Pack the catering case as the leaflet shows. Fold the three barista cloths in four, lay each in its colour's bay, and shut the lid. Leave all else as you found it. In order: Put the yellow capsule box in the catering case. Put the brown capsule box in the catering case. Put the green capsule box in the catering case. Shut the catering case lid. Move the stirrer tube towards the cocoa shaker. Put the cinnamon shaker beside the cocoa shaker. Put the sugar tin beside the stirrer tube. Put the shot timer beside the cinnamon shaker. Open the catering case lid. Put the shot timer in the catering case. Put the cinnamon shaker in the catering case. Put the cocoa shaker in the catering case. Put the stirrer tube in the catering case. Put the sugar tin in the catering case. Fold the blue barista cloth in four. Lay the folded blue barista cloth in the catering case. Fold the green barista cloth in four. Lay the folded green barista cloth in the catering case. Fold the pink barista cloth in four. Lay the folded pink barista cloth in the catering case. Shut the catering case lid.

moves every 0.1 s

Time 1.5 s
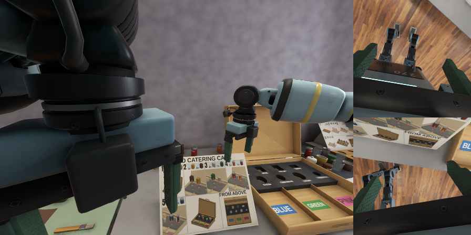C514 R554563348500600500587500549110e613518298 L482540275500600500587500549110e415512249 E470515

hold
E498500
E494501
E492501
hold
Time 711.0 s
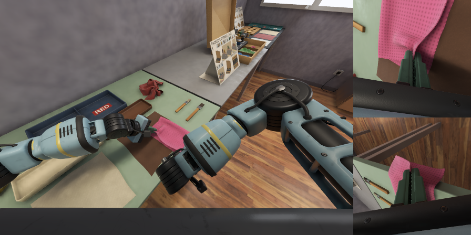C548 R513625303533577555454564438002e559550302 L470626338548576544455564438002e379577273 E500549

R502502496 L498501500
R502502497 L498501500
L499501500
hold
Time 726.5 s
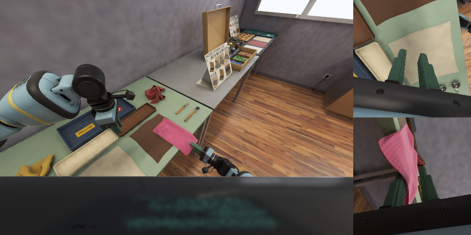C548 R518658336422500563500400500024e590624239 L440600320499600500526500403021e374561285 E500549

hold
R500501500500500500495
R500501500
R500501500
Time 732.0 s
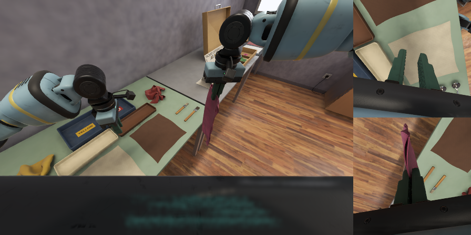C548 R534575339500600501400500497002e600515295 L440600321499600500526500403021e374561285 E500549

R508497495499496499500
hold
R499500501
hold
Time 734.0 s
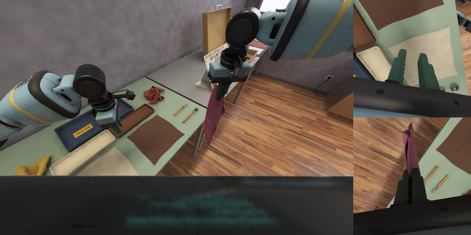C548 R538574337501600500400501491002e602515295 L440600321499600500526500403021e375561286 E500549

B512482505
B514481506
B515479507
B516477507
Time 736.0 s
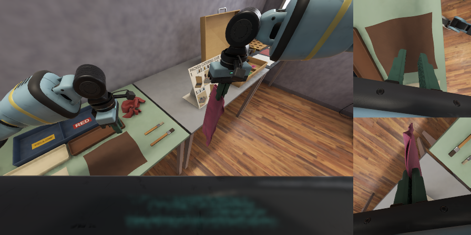C548 R538574337501600500400501491002e601515294 L440600321499600500526500403021e374561285 E500549

B527461513
R499500499 B527461513
B528461512
B527461512
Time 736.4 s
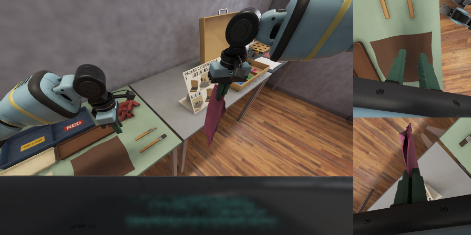C548 R538574337501600500400501491002e602515295 L440600321499600500526501403021e374561285 E500549

B527461512
B527461512
B526462512
B525463511
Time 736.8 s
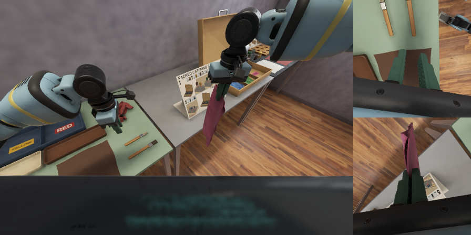C548 R538574337501600500400501491002e601515294 L440600321499600500526500403021e374561285 E500549

B525464511
B525465511
B524466511
B522467510
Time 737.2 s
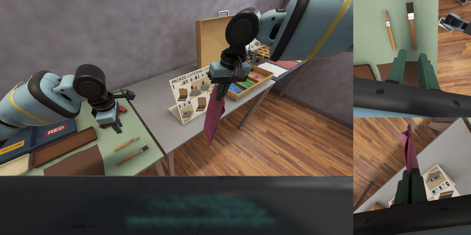C548 R538574337501600500400501491002e601515294 L440600321499600500526500403021e374561285 E500549

B521468510
B521470509
B520472509
B519473508
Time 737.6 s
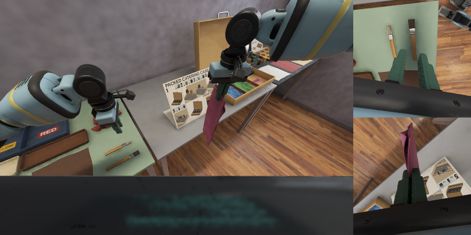C548 R538574337500600500400500491002e601515294 L440600321499600500526500403021e374561285 E500549

B518474508
B516476507
B515478507
B514480506
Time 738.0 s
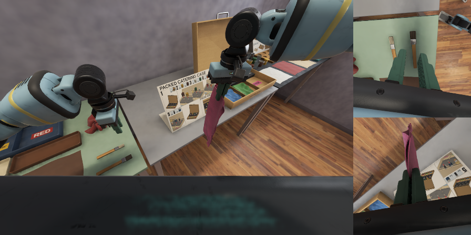C548 R538574337500600500400500491002e601515294 L440600321499600500526500403021e374561285 E500549

B512482506
B511484505
B510486505
B508488504
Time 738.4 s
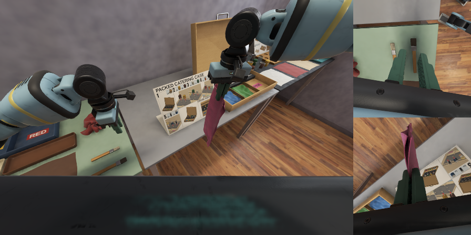C548 R538574337501600500400501491002e602515295 L440600321499600500526500403021e374561285 E500549

B507490503
B506492502
B504494502
B502496501
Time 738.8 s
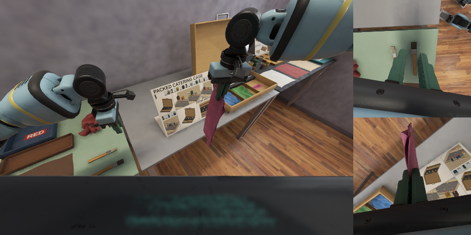C548 R538574337501600500400500491002e601515294 L440600321499600500526500403021e374561285 E500549

hold
hold
hold
hold
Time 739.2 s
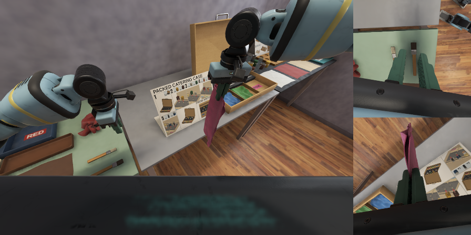C548 R538574337501600500400501491002e601515294 L440600321499600500526500403021e374561285 E500549

hold
hold
hold
hold
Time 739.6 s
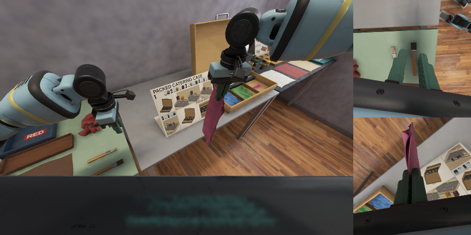C548 R538574337501600500400501491002e601515294 L440600321499600500526500403021e374561285 E500549

hold
hold
hold
hold
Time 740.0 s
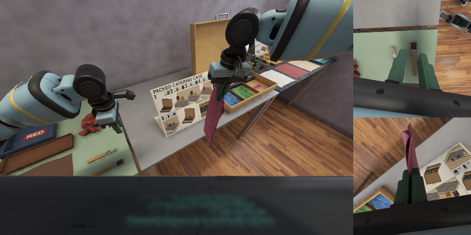C548 R538574337501600500400501491002e601515294 L440600321499600500526500403021e374561285 E500549

hold
B501498501
B502495502
B502494502
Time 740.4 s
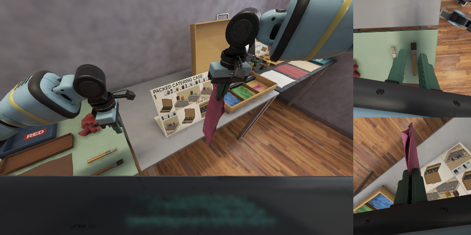C548 R538574337501600500400501491002e602515294 L440600321499600500526500403021e374561285 E500549

B503492502
B504490503
B504489504
B505488504
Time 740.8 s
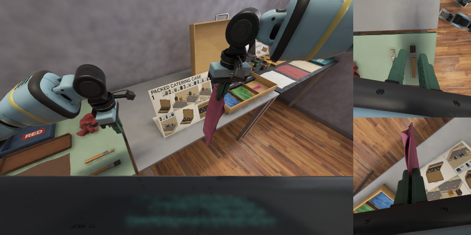C548 R538574337501600500400501491002e602515295 L440600321499600500526500403021e375561285 E500549

B506486504
B506484505
B507482506
B508481506
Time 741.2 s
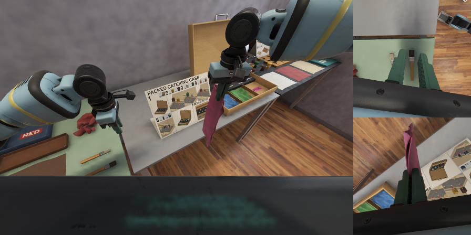C548 R538574337501600500400501491002e602515294 L440600321499600500526500403021e374561285 E500549

B508479506
B509478507
B510477508
B510475508
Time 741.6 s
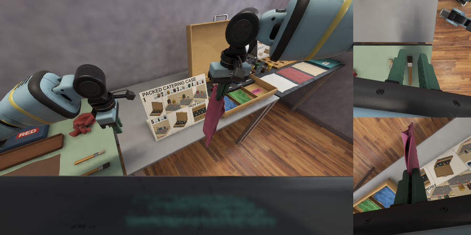C548 R538574337501600500400501491002e601515294 L440600321499600500526500403021e374561285 E500549

B510473508
B511472509
B511472509
B512470510
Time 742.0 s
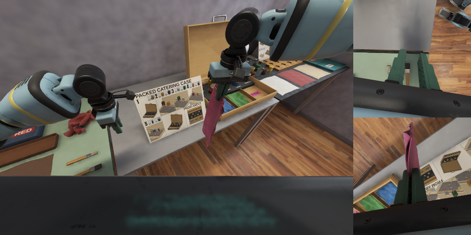C548 R538574337501600500400501491002e601515294 L440600321499600500526500403021e374561285 E500549

B513469510
B513468510
B513467510
B514466511
